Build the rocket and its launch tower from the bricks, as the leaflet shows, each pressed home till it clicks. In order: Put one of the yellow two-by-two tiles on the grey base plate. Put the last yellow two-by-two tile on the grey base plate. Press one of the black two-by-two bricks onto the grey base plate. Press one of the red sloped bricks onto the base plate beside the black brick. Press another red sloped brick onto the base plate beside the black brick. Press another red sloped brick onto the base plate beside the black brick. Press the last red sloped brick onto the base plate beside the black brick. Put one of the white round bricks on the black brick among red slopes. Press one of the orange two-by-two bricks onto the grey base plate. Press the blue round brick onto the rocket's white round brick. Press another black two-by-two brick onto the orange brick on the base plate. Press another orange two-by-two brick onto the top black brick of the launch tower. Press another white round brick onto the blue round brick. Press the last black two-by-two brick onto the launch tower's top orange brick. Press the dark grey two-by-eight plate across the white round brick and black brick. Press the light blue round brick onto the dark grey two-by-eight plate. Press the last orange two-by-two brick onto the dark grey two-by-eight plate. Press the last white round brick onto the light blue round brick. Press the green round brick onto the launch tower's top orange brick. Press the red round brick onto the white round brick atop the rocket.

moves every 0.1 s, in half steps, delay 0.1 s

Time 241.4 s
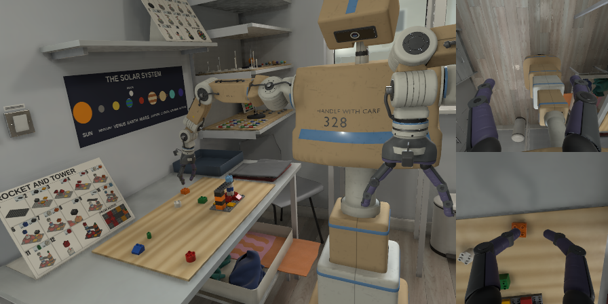C515 R439629607485598514560497580039t500472646i500528647e480520567 L585574394496600501413496549126t500575646i500426647e634497393

B511500500
hold
hold
hold
hold
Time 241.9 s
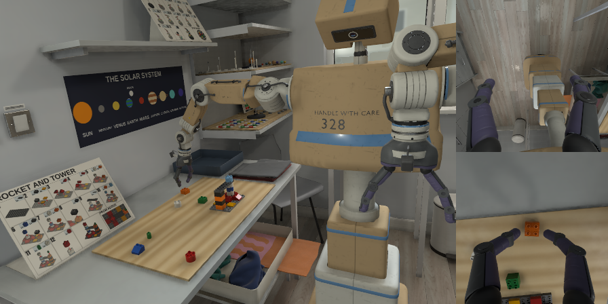C515 R436629603485598514560498580039t500472646i500528647e477520562 L582573390495600501413496549126t500575646i500426647e631496388

hold
hold
hold
R506508501
R498516501501500502500e487534483
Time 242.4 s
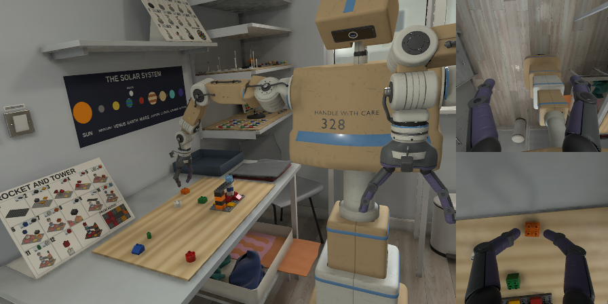C515 R436629603485598514560497580039t500472646i500528647e477520562 L582573390496600501413496549126t500575646i500426647e631497388

R497524500501502502500e477550467
R504526499500502500500
R510528497
R509520498
R507512500
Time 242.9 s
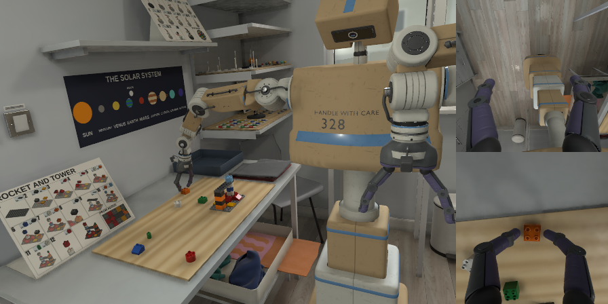C515 R436635603485598515561497579039t500472646i500528647e474531556 L582573390496600501413496549126t500575646i500426647e631497388

R504504499
hold
hold
Rt500502500i500498500
Rt500511500i500488500
Rt500511500
